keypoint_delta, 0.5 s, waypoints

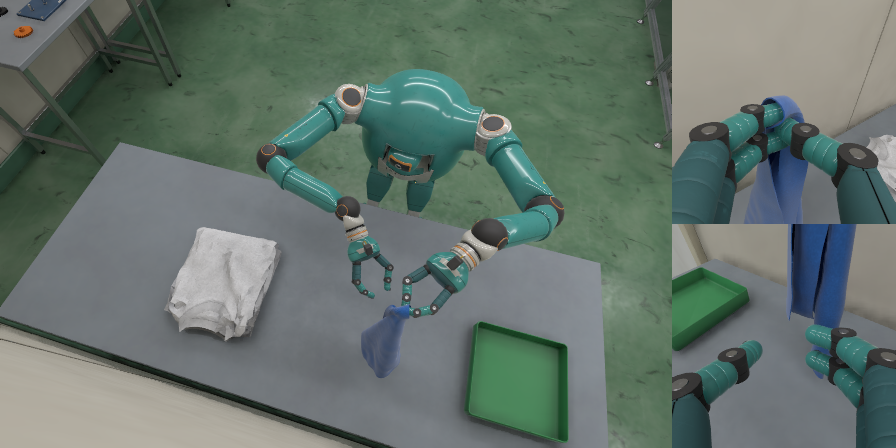R 123 991 329, 36 42 -83, -92 0 -40, 34, tips 0 -26 146, 12 25 147, -12 25 147. L 148 748 209, -77 17 -61, -62 0 78, 0, tips 0 1 142, 12 -4 145, -12 -1 144. Base. Camera 1218, 1 88 47, 100 -1 0

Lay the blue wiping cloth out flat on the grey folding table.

R504503486497500499505500502t500503500i500498500m500498499 L500500500t500490495i500510495m500507497 B500500500
